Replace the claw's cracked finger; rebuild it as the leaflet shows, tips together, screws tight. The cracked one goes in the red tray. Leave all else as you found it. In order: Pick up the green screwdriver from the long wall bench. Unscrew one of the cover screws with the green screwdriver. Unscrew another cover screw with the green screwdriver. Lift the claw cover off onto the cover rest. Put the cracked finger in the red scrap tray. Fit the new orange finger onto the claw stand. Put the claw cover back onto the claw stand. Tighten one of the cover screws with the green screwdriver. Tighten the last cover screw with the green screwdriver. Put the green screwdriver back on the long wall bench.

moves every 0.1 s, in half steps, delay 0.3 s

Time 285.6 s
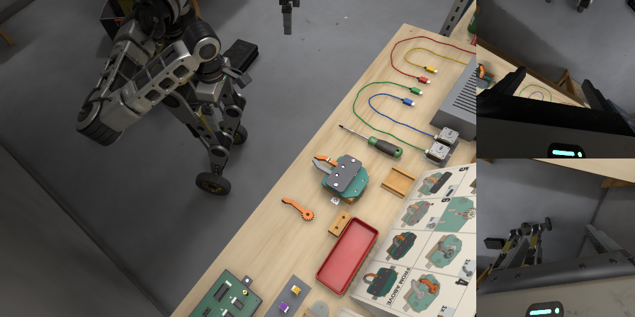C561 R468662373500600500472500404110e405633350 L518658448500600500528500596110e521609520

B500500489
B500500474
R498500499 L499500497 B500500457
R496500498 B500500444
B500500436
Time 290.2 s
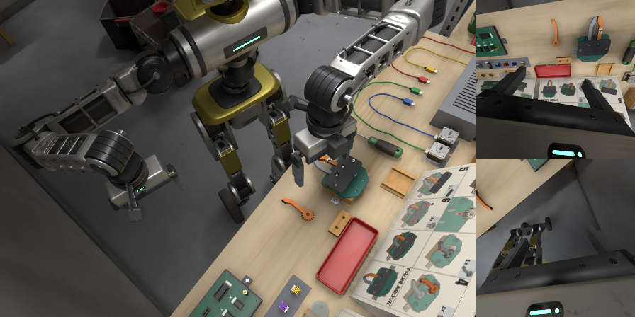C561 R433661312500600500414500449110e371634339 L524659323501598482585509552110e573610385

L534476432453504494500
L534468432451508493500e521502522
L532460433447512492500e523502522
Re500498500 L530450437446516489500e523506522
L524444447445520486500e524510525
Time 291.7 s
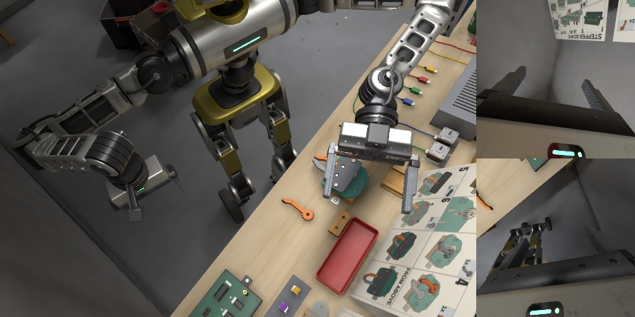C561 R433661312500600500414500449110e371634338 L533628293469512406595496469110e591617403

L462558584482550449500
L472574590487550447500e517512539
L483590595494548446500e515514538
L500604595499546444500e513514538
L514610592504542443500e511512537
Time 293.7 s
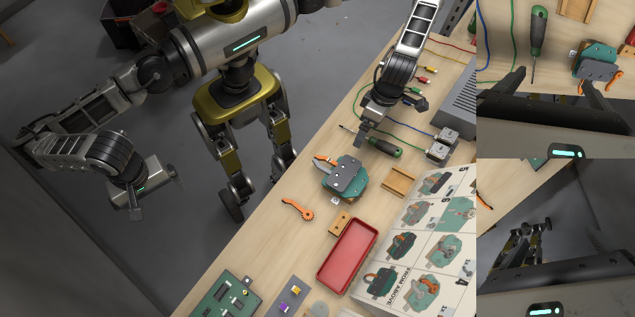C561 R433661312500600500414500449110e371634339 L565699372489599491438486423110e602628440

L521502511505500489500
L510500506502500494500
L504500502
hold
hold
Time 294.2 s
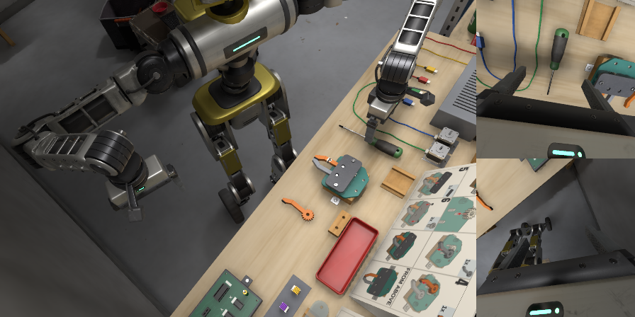C561 R433661312500600500414500449110e371634339 L574700377504600496436500423110e602629442

L497510501500500500460
L497522501501500498460
L497542501501500498460
L498558499500500500470
L498568499
L500568500
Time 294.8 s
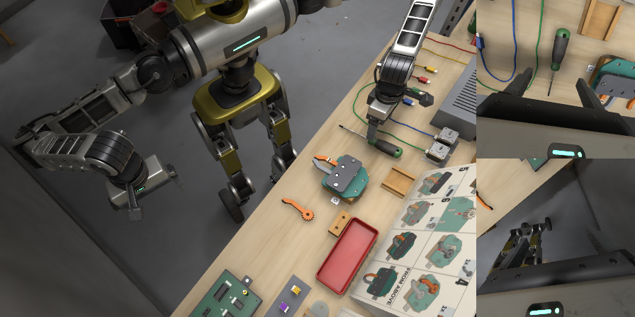C561 R433661312500600500414500449110e371634339 L573702377505600496436500423071e602630442

L500558500
L502546501
L501528503
L500512500
hold
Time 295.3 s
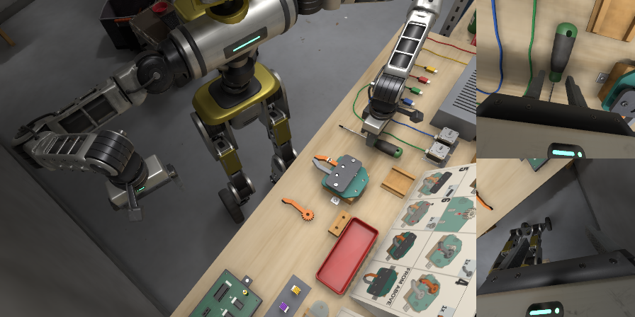C561 R433661312500600500414500449110e371634339 L573719377505600496436500423041e602636438

hold
L500500500500500500460
hold
hold
hold
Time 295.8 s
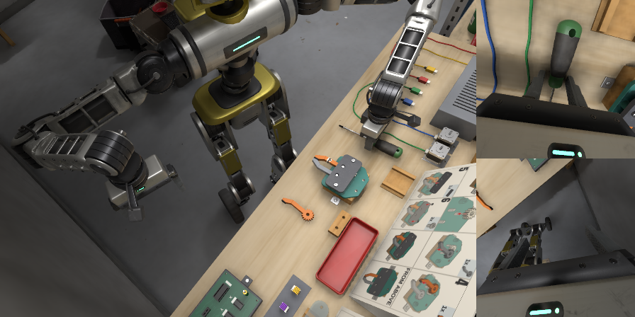C561 R433661312500600500414500449110e371634339 L573723377505600496436500423041e601637437

L500498500
L500494500
L500486500
L500478500
L500472500
L500476500
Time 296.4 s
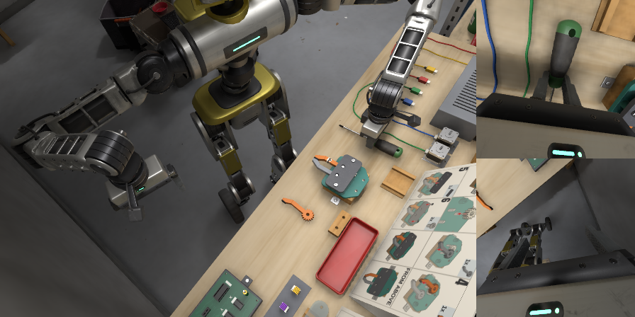C561 R433661312500600500414500449110e371634339 L573722377505600496436500423026e601637437

L500484500
hold
hold
hold
R500500500500500500460 L501488498499502502500
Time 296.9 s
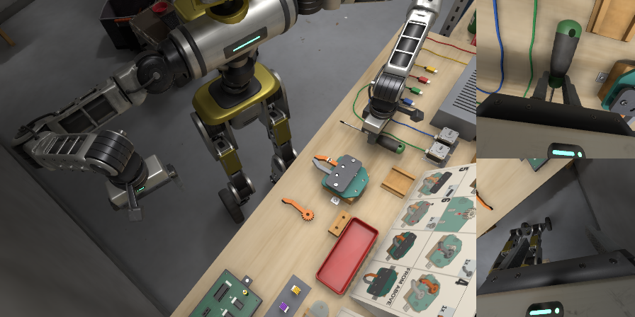C561 R433661312500600500414500449110e371634339 L573717377505600496436500423026e602635439

R500500500500500500460 L499474497494506504500
R502500501500500500460 L495456496485520511500e501480546
R504498502500502500500e505508493 L494442493474534515500
R514498503500510500500e511508483 L494444493470536516500
R525496508500516500500e521512474 L494454493470534516500
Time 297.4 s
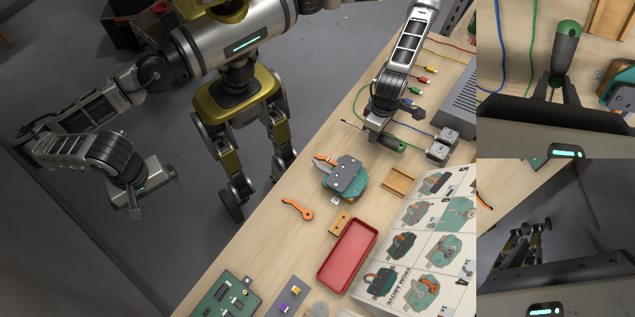C561 R433661312500600500414500449110e371634339 L573714377503600495434498425026e602635441

R531494508500518500463e525514469 L495458491471534514500
R535494510500522500500e527504470 L495458491469532513500
R545492516500530500500e532496463 L493458491468532511500
R558490521500536500500e541490456 L491456490464532509500
R563488521500538500500e551490454 L491454490462532508500
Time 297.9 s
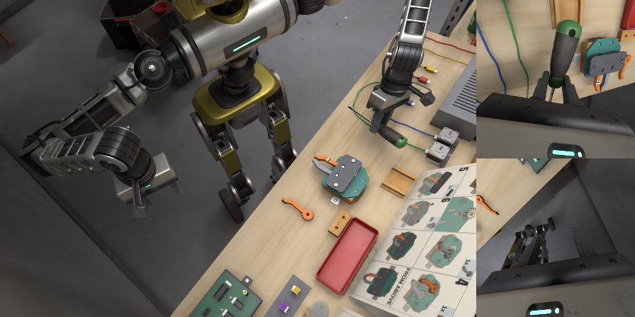C561 R437660314500600500409500458061e375637334 L572700375484594471417471453026e599632458

R570486524500544500500e562486449 L488450487458534509500
R585484530501554498500e578478445 L480446479448538507500
R595482532501562498500e588464449 L475442472438540505500
R591482531500558500500e581450460 L472452467437534500500
R583486529500552500500e570444472 L470468466442528500500
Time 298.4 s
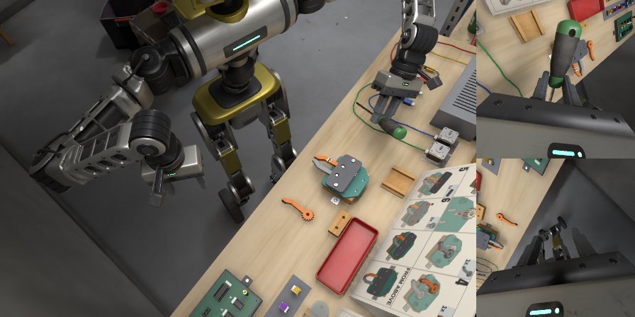C561 R453658319500600500401500490061e388634322 L569688372464578449412454492026e595632471

R577486527501550498500e568444482 L469476466444524499500
R574486526501548498500e563442489 L470482466447518498500
R570488524501544498500e563450493 L472490467450514497500
R571488522499542497500e567464495 L470494466450512495500
R578486525499548497500e579470497 L470492466448510494500e513532462
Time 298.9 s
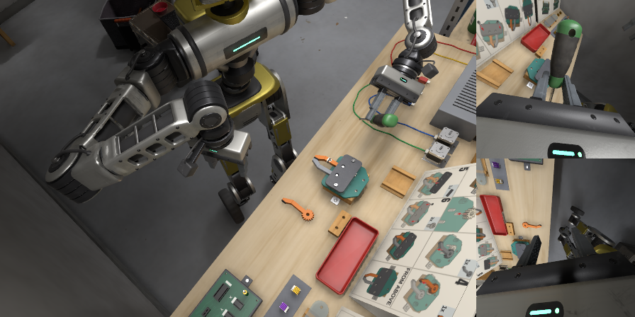C561 R476653327499600500408499540061e410621312 L561677363444544429417462542026e594633472

R593484531500558500500e596466502 L472492467448508496500
R606486537500568500500e608462511 L476494473454506496500
R613488540501574498500 L485494483469502496500
R618490539499576497500 L492498493486500498500
R623492541499576497500
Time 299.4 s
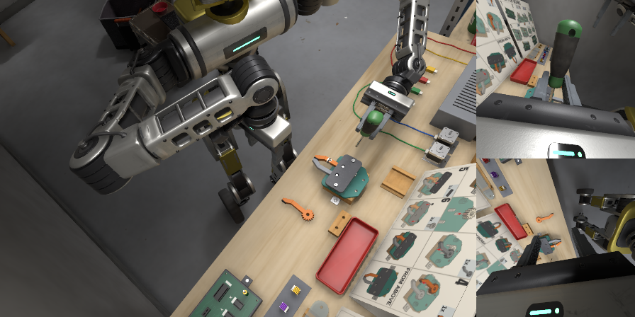C561 R497650334499600500435500576061e431610311 L554675355437511423422490562026e598639462

R627496543500574500500
R625502542501574498500 L499498502
R615504540499572497500
R600502536499562497500
R577502527499548497500 L500500500
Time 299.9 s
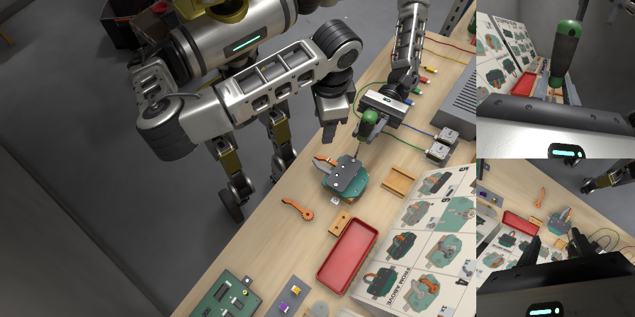C561 R529647345499600500499500600061e462602321 L552675352437500422422500563026e598642458

R545502516501528498500
R519500506501512498500
hold
hold
hold
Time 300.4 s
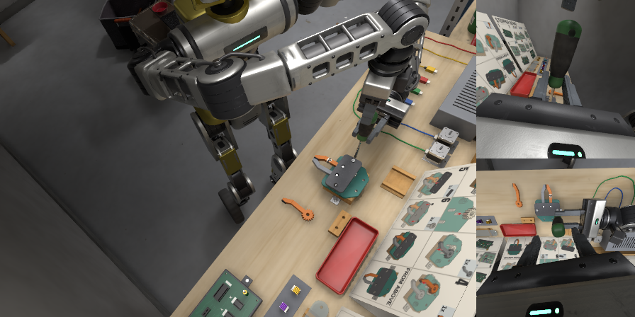C561 R553648353499600500547500588061e483602337 L552675352437500422422500563026e598642458

R501508503
R503518503
R505532504
R505542504
R505550504
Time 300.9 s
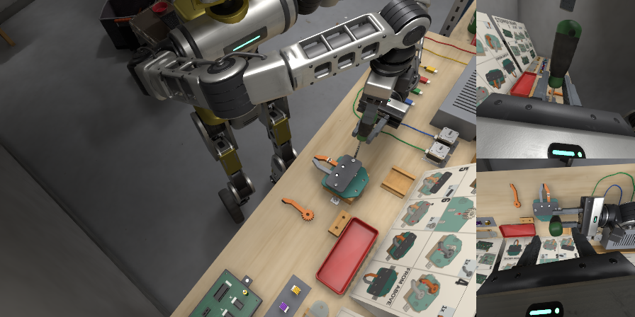C561 R553649354500600500548500588061e483602337 L552675352437500422422500563026e598642458

R502554501
R502546501
R502534501
R499520502
R499510502
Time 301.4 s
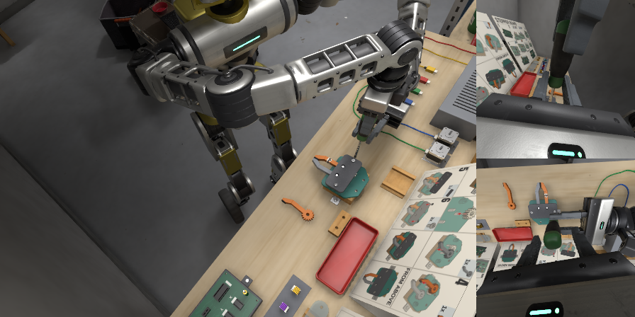C561 R554661355500600500548500588061e485608336 L552675352437500422422500563026e598642458

hold
hold
R500500500500500500460
R500500500500500500460
R500500500500500500460
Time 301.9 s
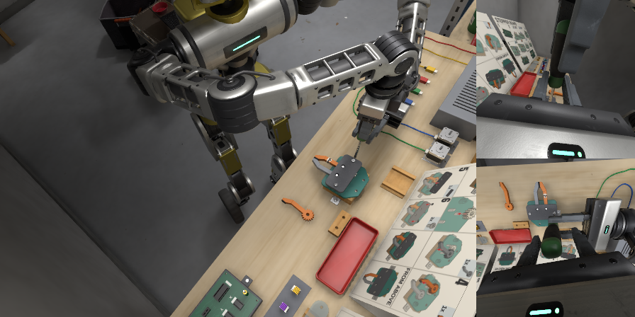C561 R555665355500600500548500588061e485610335 L552675352437500422422500563026e598642458

R499500502502500501469
hold
hold
L501500498498500499515
hold
hold
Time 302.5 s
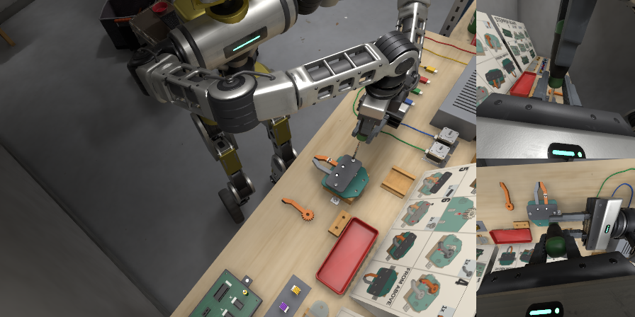C561 R554665354500600500548500588030e485610335 L552675352437501423423500563026e598642458

hold
L501500503500500500540
L506500511500500500540
R500498500498502499500 L515502521503500499538
R500500500498508499500 L530506538507504492500
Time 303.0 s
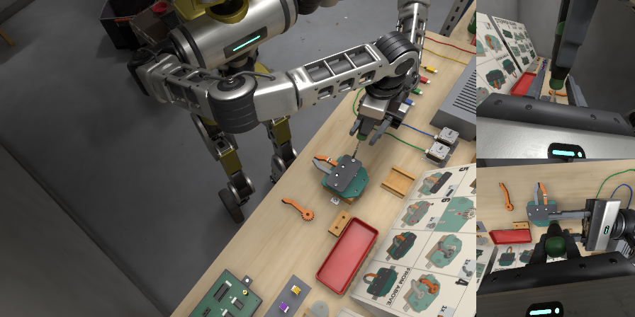C561 R554665355500600501548499588029e485610335 L552675352437500423423500563056e598642458

R498502499500516500500 L544510550512510481500
R498504499500526500500 L550528546522522466500
R498506499500534500500 L549548533531532454500
R500506500500536500500 L547566511537540450500
R500506500500534500500 L543574494539544451500
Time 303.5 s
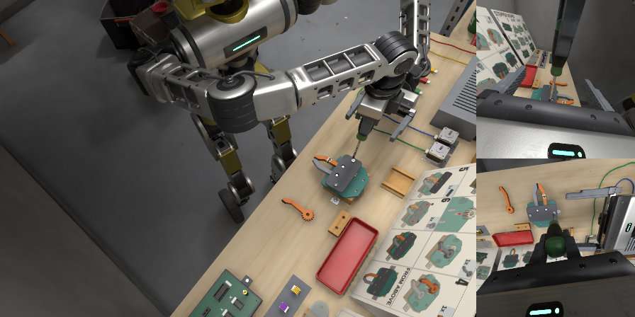C561 R554665355500600500556500583029e485610335 L559676361433512426426503567110e597638465

R500506500500526500500 L536566486534542460500
R498504499500518500500 L527550487527534470500
L515530491518522482500
L506514496507510492500
L500506500502504496500
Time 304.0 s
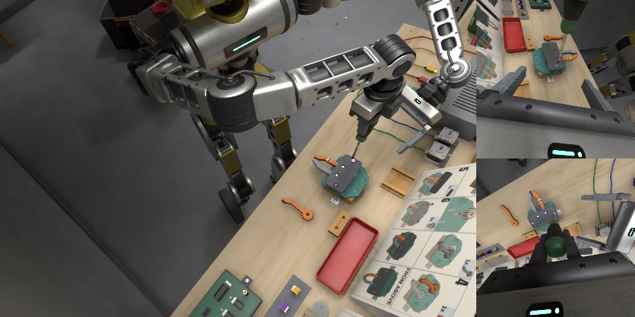C561 R554667355500600500577500564029e485609335 L571693362427558464458503590110e600637452

hold
L499500497500500500500
hold
L500500500
hold
